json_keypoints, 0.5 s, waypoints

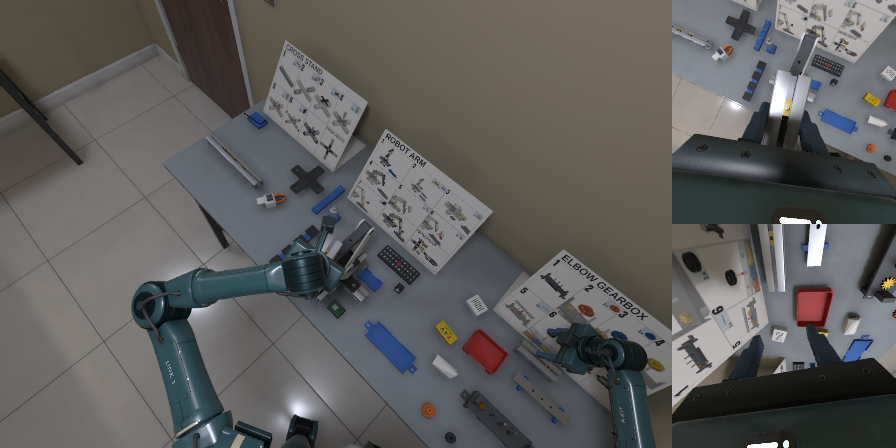R 529 -411 194, 20 22 -96, -95 29 -13, 60. L 473 205 409, 48 1 -87, -24 -96 -14, 40. Base. Camera 191 119 1158, 45 10 -89, 32 -95 5
{"right": {"points": [505.7, -437.1, 309.0, 567.3, -422.7, 199.5, 491.2, -399.0, 189.2]}, "left": {"points": [414.6, 203.9, 514.4, 465.7, 176.2, 405.2, 479.8, 233.7, 413.6]}, "base": [0.0, 0.0, 0.000]}

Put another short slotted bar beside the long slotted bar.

{"right": {"points": [507.5, -491.6, 211.6, 561.2, -477.8, 97.8, 490.6, -439.4, 97.5]}, "left": {"points": [414.6, 203.9, 514.9, 467.3, 183.0, 406.7, 478.0, 226.9, 413.1]}}
